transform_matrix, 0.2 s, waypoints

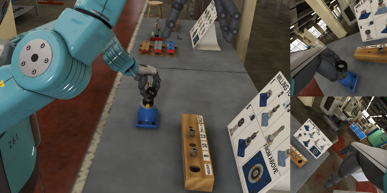R 564 -104 529, 0 0 -100, 100 0 0, 96, tips 15 -12 123, 21 106 124, 4 106 125. L 501 313 183, 17 13 -98, -67 -71 -21, 36, tips 16 -22 124, 22 -73 125, 4 -73 125. Base. Camera 450 -661 691, 3 88 -48, 100 -2 3
right matrix: -0.001 1.000 0.000 0.564 1.000 0.001 0.000 -0.104 0.000 0.000 -1.000 0.529; gripper: 0.096; thumb: 0.015 -0.012 0.123; index: 0.021 0.106 0.124; middle: 0.004 0.106 0.125
left matrix: 0.722 -0.670 0.173 0.501 -0.691 -0.711 0.131 0.313 0.035 -0.214 -0.976 0.183; gripper: 0.036; thumb: 0.016 -0.022 0.124; index: 0.022 -0.073 0.125; middle: 0.004 -0.073 0.125
base: 0.000 0.000 0.000

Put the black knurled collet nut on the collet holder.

left matrix: 0.750 -0.617 0.237 0.501 -0.645 -0.763 0.055 0.330 0.147 -0.194 -0.970 0.192; gripper: 0.021; thumb: 0.018 -0.039 0.120; index: 0.020 -0.061 0.123; middle: 0.004 -0.068 0.124
